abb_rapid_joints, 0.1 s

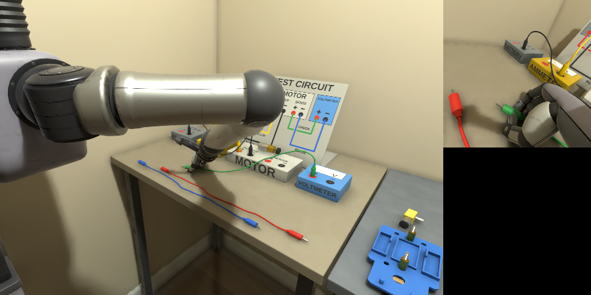R joints 96 49 50 112 72 10 -128, 439 -19 -3, -24 44 -87, 87 49 0, 2, tips 15 27 89, 16 47 91, 6 37 60, -8 34 53. Torso joints 734. Base. Camera -87 -581 404, 71 58 -39, 64 -77 1
MoveAbsJ [96.5,48.8,50.0,111.5,72.5,9.7,-127.7], vmax, fine, tool0;
g_MoveTo 1.7;
Set_thumb [15.4,27.3,89.5];
Set_index [15.6,46.6,90.6];
Set_middle [5.6,36.6,60.2];
Set_ring [-8.3,34.0,53.2];
Set_torso [734.1];
Set_base [0.0,0.0,0.0];

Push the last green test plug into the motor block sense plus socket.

MoveAbsJ [97.1,48.9,49.8,111.9,72.9,9.8,-127.8], vmax, fine, tool0;
g_MoveTo 0.0;
Set_thumb [16.4,40.3,83.5];
Set_index [18.6,35.6,83.6];
Set_middle [5.6,36.6,57.2];
Set_ring [-8.3,34.0,51.2];
Set_base [0.0,0.1,0.0];
